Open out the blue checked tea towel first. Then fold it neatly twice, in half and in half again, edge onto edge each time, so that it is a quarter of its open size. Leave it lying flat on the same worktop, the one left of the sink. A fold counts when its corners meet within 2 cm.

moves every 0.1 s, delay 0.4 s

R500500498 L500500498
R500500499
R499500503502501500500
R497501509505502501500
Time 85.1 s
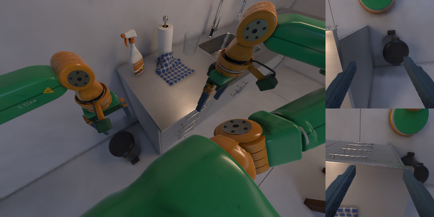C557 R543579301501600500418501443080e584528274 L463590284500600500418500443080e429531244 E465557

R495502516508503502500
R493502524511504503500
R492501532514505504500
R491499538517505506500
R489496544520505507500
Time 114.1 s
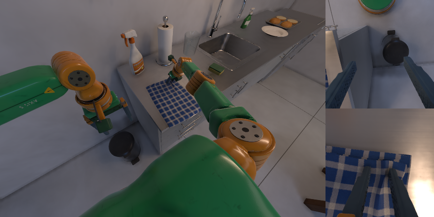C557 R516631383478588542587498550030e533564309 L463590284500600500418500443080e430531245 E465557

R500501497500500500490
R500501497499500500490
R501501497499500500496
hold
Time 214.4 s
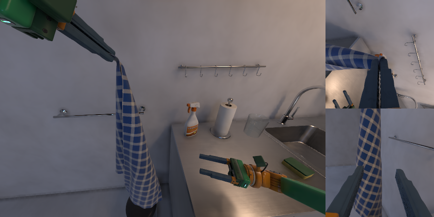C528 R538597312404500528528500596054e596567254 L473505313524553581528416546002e442521255 E495528

hold
hold
hold
hold
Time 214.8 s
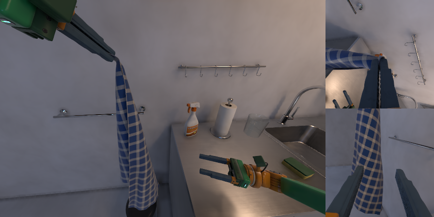C528 R538597312404500528528500596054e596567254 L473505313524553581528416546002e442521255 E495528

hold
hold
hold
hold
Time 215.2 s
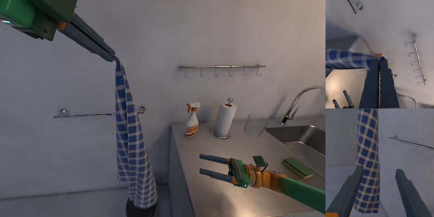C528 R538597312404500528528500596054e596567254 L473505313524553581528416546002e442521255 E495528

hold
hold
hold
hold
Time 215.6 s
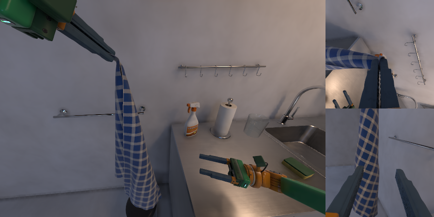C528 R538597312404500528528500596054e596567254 L473505313524553581528416546002e442521255 E495528

hold
hold
hold
hold
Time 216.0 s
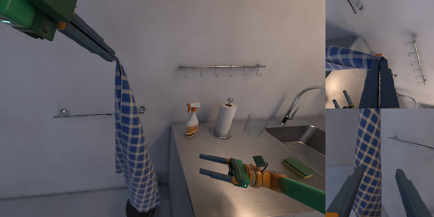C528 R538597312404500528528500596054e596567254 L473505313524553581528416546002e442521255 E495528

hold
hold
hold
hold
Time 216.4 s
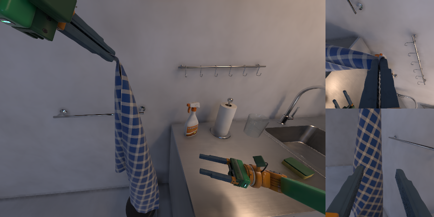C528 R538597312404500528528500596054e596567254 L473505313524553581528416546002e442521255 E495528

hold
hold
hold
hold
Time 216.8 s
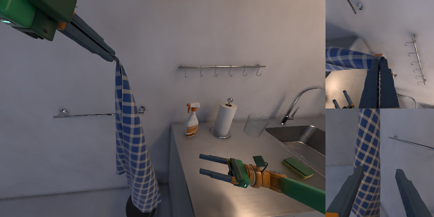C528 R538597312404500528528500596054e596567254 L473505313524553581528416546002e442521255 E495528

hold
hold
hold
hold
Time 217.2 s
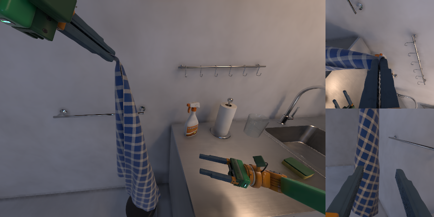C528 R538597312404500528528500596054e596567254 L473505313524553581528416546002e442521255 E495528

hold
hold
hold
hold
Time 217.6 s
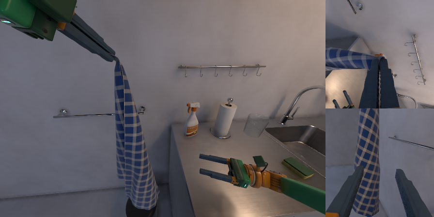C528 R538597312404500528528500596054e596567254 L473505313524553581528416546002e442521255 E495528

hold
hold
hold
hold
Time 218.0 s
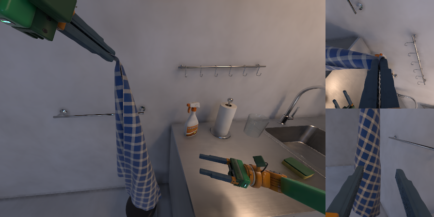C528 R538597312404500528528500596054e596567254 L473505313524553581528416546002e442521255 E495528

hold
hold
hold
hold
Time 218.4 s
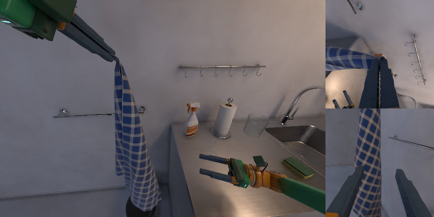C528 R538597312404500528528500596054e596567254 L473505313524553581528416546002e442521255 E495528

hold
hold
hold
hold
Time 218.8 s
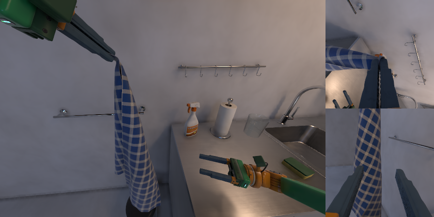C528 R538597312404500528528500596054e596567254 L473505313524553581528416546002e442521255 E495528

hold
hold
hold
hold
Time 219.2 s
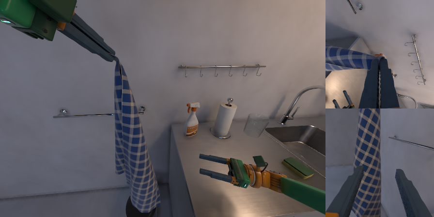C528 R538597312404500528528500596054e596567254 L473505313524553581528416546002e442521255 E495528

hold
hold
hold
hold
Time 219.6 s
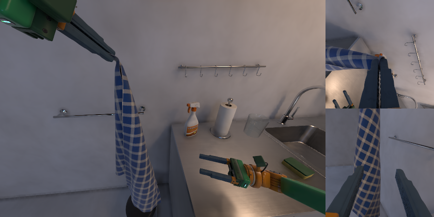C528 R538597312404500528528500596054e596567254 L473505313524553581528416546002e442521255 E495528

hold
hold
hold
hold
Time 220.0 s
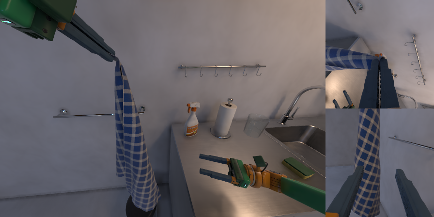C528 R538597312404500528528500596054e596567254 L473505313524553581528416546002e442521255 E495528

hold
R499499498 L498499498
R499495498e500496501 L498495498e501495500
R499487499e499488501 L499487498e501487500
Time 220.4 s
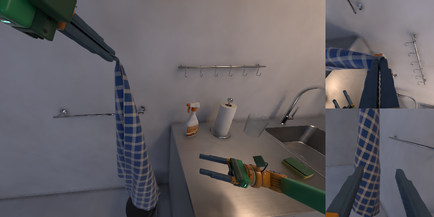C528 R538597312404500528528500596054e596567254 L473505313524553581528416546002e442521255 E495528

R499479499e500481501 L499479498e502479500
R499475498e500477500 L499475498e504475498
R499475498e500478499 L499475498e504476498
R499479498e499480501 L499479499e501479501
R499487499e498484504 L498487499e495486505
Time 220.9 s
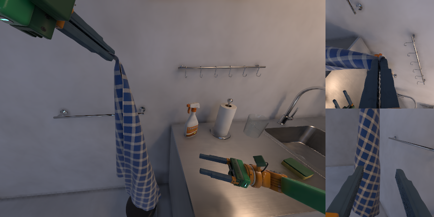C528 R538597312404500528528500596054e596566254 L473504312524553581528416546002e442520254 E495528

Re498492503
L498500499
hold
hold
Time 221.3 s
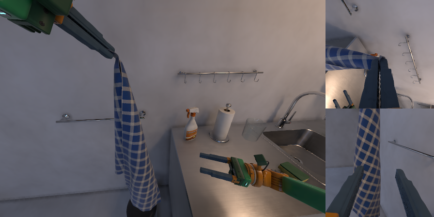C528 R539596312404500528528500596054e596566254 L473503313524553581528416546002e444519254 E495528

hold
hold
R496506495499501498500 L499504498498502504500
R492515491499502496500 L498508498497505508500e502497498
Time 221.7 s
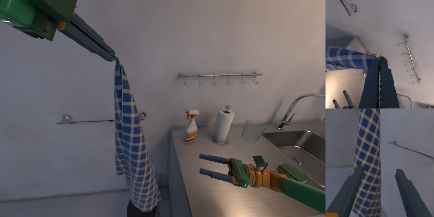C528 R539597312404501528528500596054e596567254 L473504313524553581528416546002e442520254 E495528

R491521488499503494500 L499511498496506511500e502497498
R490523487498504493500 L499513498496507512500e505497499
R489525486497504493500 L499515498494509513500e508498500
R489528485497503493500 L499515497494510513500e510498501
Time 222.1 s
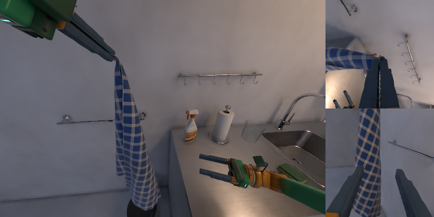C528 R538598311404501529529500596054e596567254 L473505313524554581530417547002e443520255 E495528

R489529485497503492500 L499515498494510513500
R488529486497504492500 L500516498494510513500
R488528485497504492500 L499515498494510513500
R488527485497504492500 L499514497494511512500
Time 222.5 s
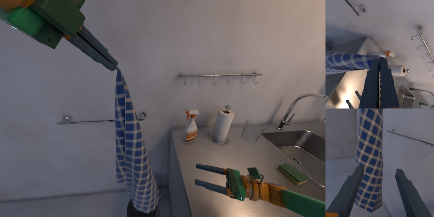C528 R534608307406510534534500594054e598567250 L473511313522564574549427548002e445519254 E495528

R489526486497503492500 L499514497495511511500
R490524487497503493500 L499513498495510510500
R491520489497503495500 L498511499496508509500
R493517491498502496500 L499509498497506507500
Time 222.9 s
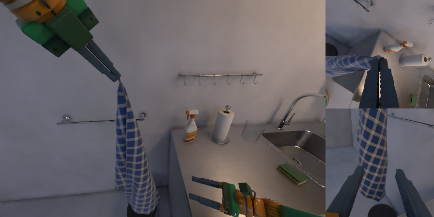C528 R530618302410520538539500592054e598569248 L473516313520573566566441546002e449518254 E495528

R496510494498501497500 L499505498498504504500
R497503497499500498500
hold
hold
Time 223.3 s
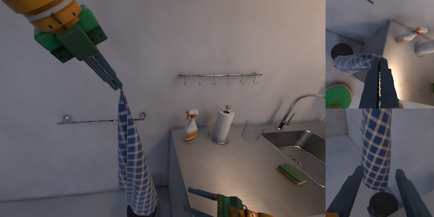C528 R526630296415531542544500590054e598571249 L473523313517581556582457538002e455517254 E495528

hold
hold
hold
hold
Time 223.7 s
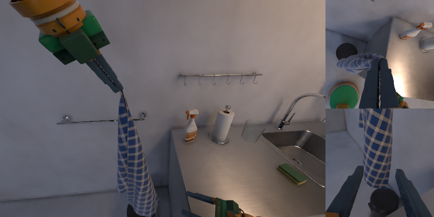C528 R525633295416534542545500589054e597572249 L473524313516583553585461536002e458517253 E495528

hold
hold
hold
hold
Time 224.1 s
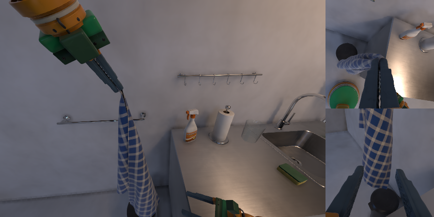C528 R525633295416534542545500589054e598572249 L473524313516583554584461536002e458517253 E495528

hold
hold
hold
hold
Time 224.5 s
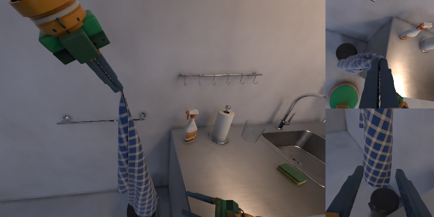C528 R525632295416534542545500589054e597572249 L473524313516583554584461536002e458517253 E495528

hold
hold
L499501498500499499500e496502503
L499501498499493496500e497501502
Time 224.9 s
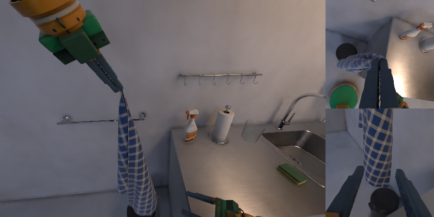C528 R525632295416534542545500589054e598572249 L473524313516583554584461536002e458517253 E495528

L498500498498487492500
L498500497497483489500
L499500497496480487500
L499501498496478486500e499501502
L499501498496477485500
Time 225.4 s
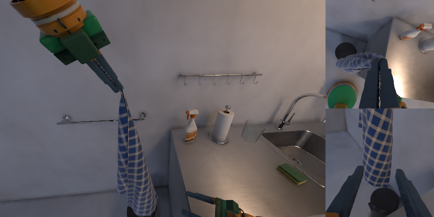C528 R525632295416534542545500589054e598572249 L473524313515583554582459540002e457517253 E495528

L498500498495476484500
R499500499 L498500498495475484500e500500501
L499500498495475485500
L499500498496476485500e499501501
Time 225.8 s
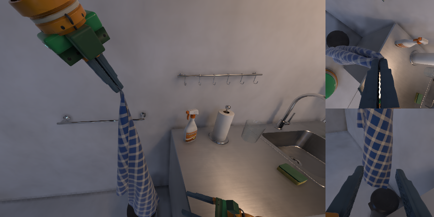C528 R525632295416534542545500589054e597572249 L473524313515583554559449562002e458517253 E495528

L499500497496477485500
L498501497496477485500e498501501
L499501498495476484500
L499501498495475483500e498501502
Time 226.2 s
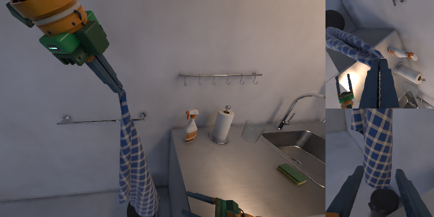C528 R525633295416534542545500589054e597572249 L473524313515583553521445580002e458517253 E495528

L499500498495475484500
L498500498496475484500e498501502
L499500498496477485500
L498500498496479486500e498501501
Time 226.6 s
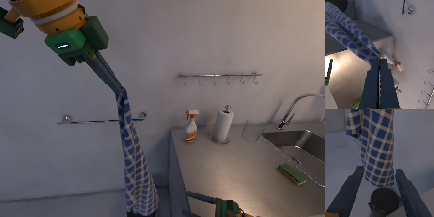C528 R525632295416534542545500589054e598572249 L473524313516583554481449584002e458517253 E495528

L499500498496481488500
L498500498497485490500e499501501
L499501498498491494500
hold
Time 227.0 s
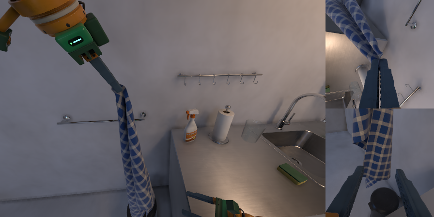C528 R525632295416534542545500589054e598572249 L473524313516583554442464573002e458517253 E495528

L499500498
hold
hold
hold
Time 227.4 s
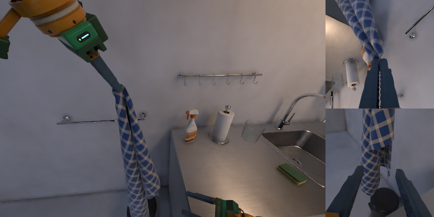C528 R525633295416534542545500589054e597572249 L473524313516583553424476560002e458517253 E495528

hold
hold
hold
hold
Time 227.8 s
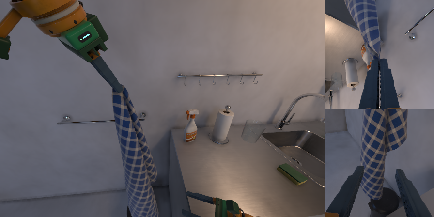C528 R525633295416534542545500589054e597572249 L473524313516583553423476560002e458517253 E495528

hold
hold
hold
hold
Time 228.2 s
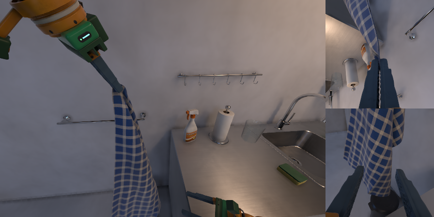C528 R525633295416534542545500589054e597572249 L473524313516583553423476560002e458517253 E495528

hold
hold
hold
hold
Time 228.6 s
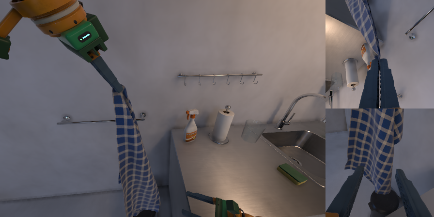C528 R525633295416534542545500589054e597572249 L473524313516583553423476560002e458517253 E495528

hold
hold
hold
hold
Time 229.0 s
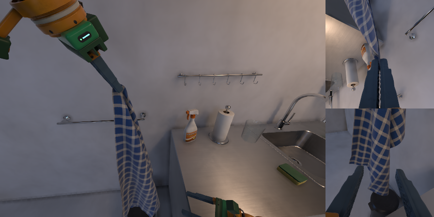C528 R525633295416534542545500589054e597572249 L473524313516583553423476560002e458517253 E495528

hold
hold
hold
hold
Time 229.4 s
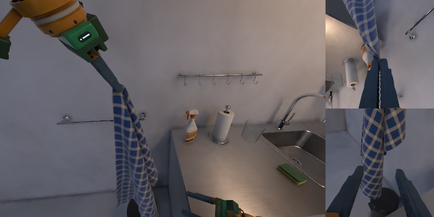C528 R525633295416534542545500589054e597572249 L473524313516583553423476560002e458517253 E495528

hold
hold
hold
hold
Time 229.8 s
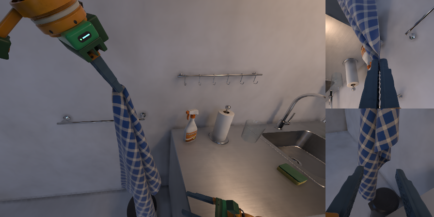C528 R525633295416534542545500589054e597572249 L473524313516583553423476560002e458517253 E495528

hold
hold
hold
hold
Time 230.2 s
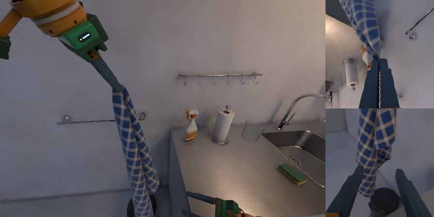C528 R525633295416534542545500589054e597572249 L473524313516583553423476560002e458517253 E495528

hold
hold
hold
hold
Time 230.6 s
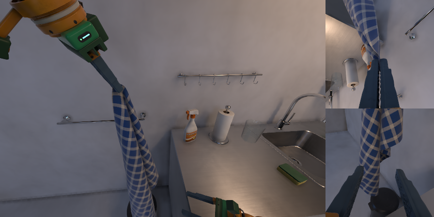C528 R525633295416534542545500589054e597572249 L473524313516583553423476560002e458517253 E495528

hold
hold
hold
hold
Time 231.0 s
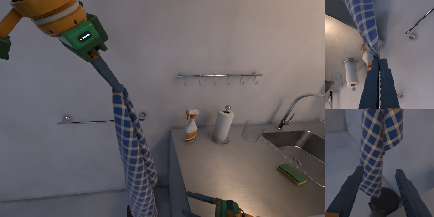C528 R525633295416534542545500589054e597572249 L473524313516583553423476560002e458517253 E495528

hold
hold
hold
hold
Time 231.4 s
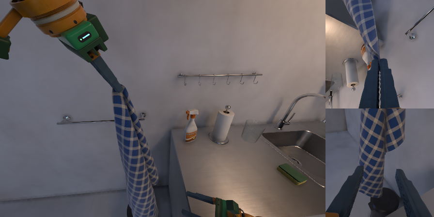C528 R525633295416534542545500589054e597572249 L473524313516583553423476560002e458517253 E495528

hold
hold
hold
hold
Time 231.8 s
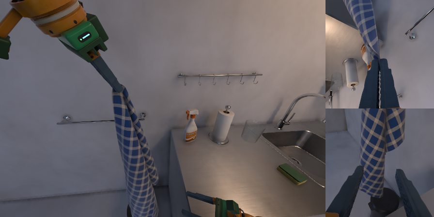C528 R525633295416534542545500589054e597572249 L473524313516583553423476560002e458517253 E495528

hold
hold
hold
hold
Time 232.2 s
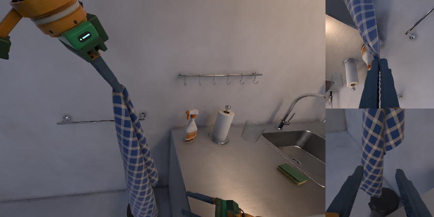C528 R525633295416534542545500589054e597572249 L473524313516583553423476560002e458517253 E495528

hold
hold
hold
hold
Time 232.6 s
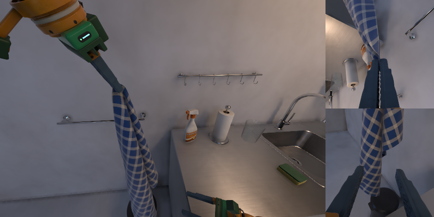C528 R525633295416534542545500589054e597572249 L473524313516583553423476560002e458517253 E495528

hold
hold
hold
hold
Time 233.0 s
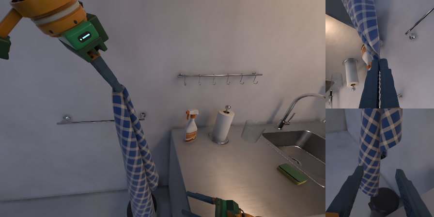C528 R525633295416534542545500589054e597572249 L473524313516583553423476560002e458517253 E495528

hold
hold
hold
hold
